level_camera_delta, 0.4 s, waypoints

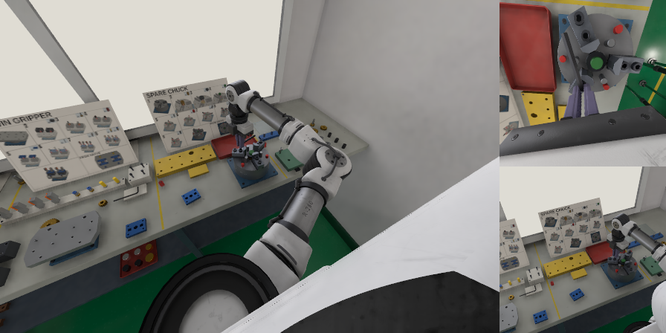R -40 473 545, -1 100 0, 68 1 -73, 7. Base. Head -26 49. Camera 1473, 0 75 66, 100 0 0

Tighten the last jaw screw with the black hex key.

R500482500500504499493 B500500500
